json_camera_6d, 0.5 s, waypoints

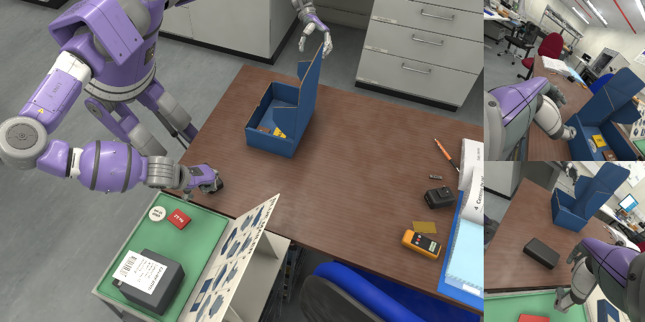R -114 86 1139, 3 61 79, 81 -48 34, 36, tips 15 12 112, 15 82 113, 6 43 74, -10 40 66. L 237 -375 1362, -35 92 -15, -92 -30 27, 52, tips 15 -14 124, 21 -81 126, 4 -80 125, -12 -81 122. Base. Camera 1771, -4 -60 -80
{"right": {"position": [-0.114, 0.086, 1.139], "rotation": [-0.592, -0.625, 0.509, 0.805, -0.485, 0.342], "gripper": 0.036, "thumb": [0.015, 0.012, 0.112], "index": [0.015, 0.082, 0.113], "middle": [0.006, 0.043, 0.074], "ring": [-0.010, 0.040, 0.066]}, "left": {"position": [0.237, -0.375, 1.362], "rotation": [-0.200, -0.231, -0.952, -0.915, -0.303, 0.266], "gripper": 0.052, "thumb": [0.015, -0.014, 0.124], "index": [0.021, -0.081, 0.126], "middle": [0.004, -0.080, 0.125], "ring": [-0.012, -0.081, 0.122]}, "base": [0.000, 0.000, 0.000]}

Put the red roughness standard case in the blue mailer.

{"right": {"position": [-0.181, 0.162, 1.148], "rotation": [-0.764, -0.490, 0.420, 0.643, -0.631, 0.434], "gripper": 0.035, "thumb": [0.015, 0.012, 0.112], "index": [0.015, 0.082, 0.113], "middle": [0.006, 0.043, 0.074], "ring": [-0.010, 0.040, 0.065]}, "left": {"position": [0.237, -0.375, 1.362], "rotation": [-0.200, -0.231, -0.952, -0.915, -0.303, 0.266], "gripper": 0.052, "thumb": [0.015, -0.014, 0.124], "index": [0.021, -0.081, 0.126], "middle": [0.004, -0.080, 0.125], "ring": [-0.012, -0.081, 0.122]}, "base": [0.000, 0.000, 0.000]}
